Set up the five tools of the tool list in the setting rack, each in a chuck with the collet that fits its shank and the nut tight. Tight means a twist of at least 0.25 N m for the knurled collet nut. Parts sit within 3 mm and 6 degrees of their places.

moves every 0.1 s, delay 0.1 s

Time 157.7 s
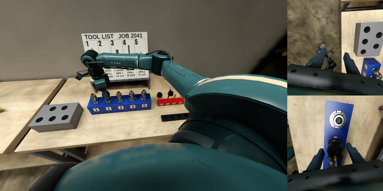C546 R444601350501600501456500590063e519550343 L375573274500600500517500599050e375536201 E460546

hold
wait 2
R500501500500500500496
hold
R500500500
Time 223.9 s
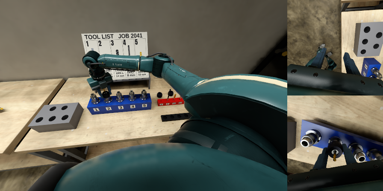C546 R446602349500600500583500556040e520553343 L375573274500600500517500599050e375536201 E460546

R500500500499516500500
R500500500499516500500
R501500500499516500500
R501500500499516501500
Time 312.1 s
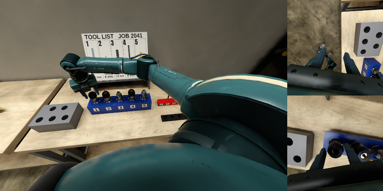C546 R427601347497600509585498552052e503551336 L375573274500600500517500599050e375536201 E460546

R501500500493495497500
R501500500495497498500
hold
hold
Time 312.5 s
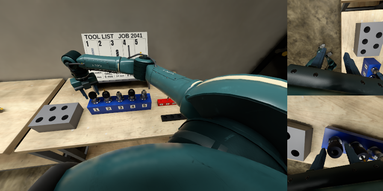C546 R427601347500600499582500557052e501551335 L375573274500600500517500599050e375536201 E460546

R500501500500489499500
R500501500500476499500
R500500500500463500500
R500500500500453501500
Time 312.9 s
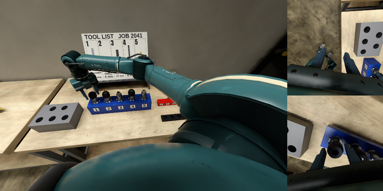C546 R427601347501600500566499575052e500550335 L375573274500600500517500599050e375536201 E460546

R500500500500448501500
R500500501500447500500
R500500501500447500500
R500500500500447500500
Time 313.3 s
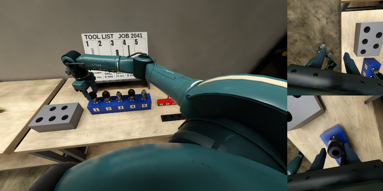C546 R426601348501600500495500600052e500549335 L375573274500600500517500599050e375536201 E460546

R500499500500447500500
R500499500500447500500
R500500500500447500500
R500501500500447500500
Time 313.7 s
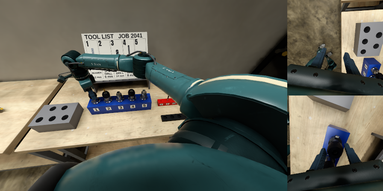C546 R425601347500600501433500574052e500548335 L375573274500600500517500599050e375536201 E460546

R500500500500447500500
R500499500500447500500
R500500500500447500500
R500500500500447500500
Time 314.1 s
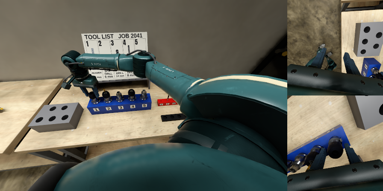C546 R425601346500600501400500495052e501546335 L375573274500600500517500599050e375536201 E460546

R500500500500446500500
R500500500500449500500
R500500500500458500500
R500500500500470500500
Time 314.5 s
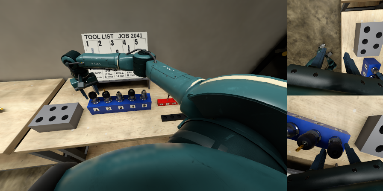C546 R425601345499600500426500432052e501546336 L375573274500600500517500599050e375536201 E460546

R500500500500484500500
hold
hold
R500500500500500499496
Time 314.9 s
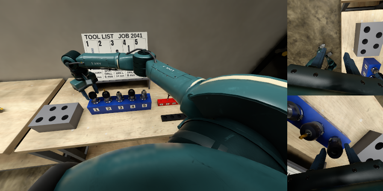C546 R426601345499600500448500414052e501546336 L375573274500600500517500599050e375536201 E460546

hold
R500500500
hold
R500500501500500500495
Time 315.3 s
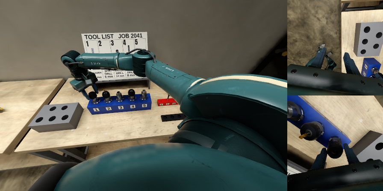C546 R426601345500600500449500414048e500546335 L375573274500600500517500599050e375536201 E460546

hold
R500500500500500500495
hold
hold
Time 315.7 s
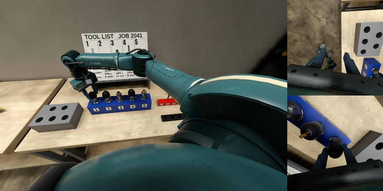C546 R426601345500600500449500414041e500545335 L375573274500600500517500599050e375536201 E460546

R500500500500500500495
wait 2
R500501500500506500500
R500502500500516500500
R500503500500528500500
R500503500500539500500
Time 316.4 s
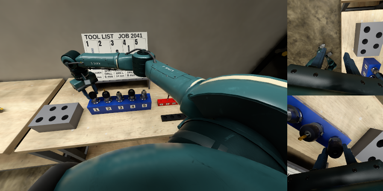C546 R425601345500600500436500424041e500546335 L375573274500600500517500599050e375536201 E460546

R500503500500545500500
R500503500500548500500
R500503500500548500500
R500503500500547500500
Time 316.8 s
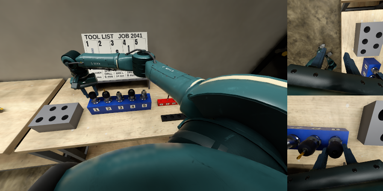C546 R425601346500600500402500480041e500546335 L375573274500600500517500599050e375536201 E460546

R500503500500547500500
R500503500501547500500
R500502500501547500500
R500502500500547500500
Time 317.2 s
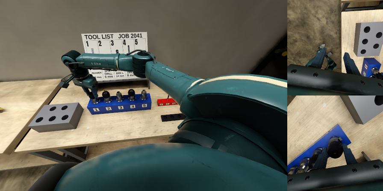C546 R425601347500600501408500539041e500547335 L375573274500600500517500599050e375536201 E460546

R500502500500548500500
R500503500500548500500
R500503500500548500500
R500502500500547500500
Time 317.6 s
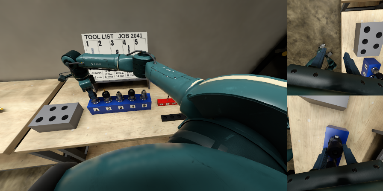C546 R426601348501600500463500593041e500547335 L375573274500600500517500599050e375536201 E460546

R500502500500547500500
R500503500500548500500
R500503500500547500500
R500503500500548500500
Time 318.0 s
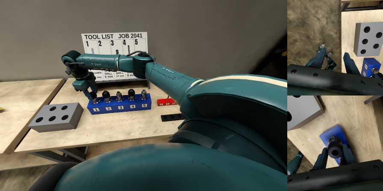C546 R427601348501600500532500595041e500548335 L375573274500600500517500599050e375536201 E460546

R500503500500547500500
R500502500500547500500
R500503500500548500500
R500503500500548500500
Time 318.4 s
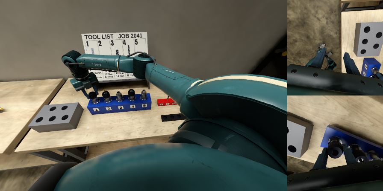C546 R427601347501600499585500552041e501549335 L375573274500600500517500599050e375536201 E460546

R500502500500547500500
R500502500500547499500
R500503500500548499500
R500503500500547500500
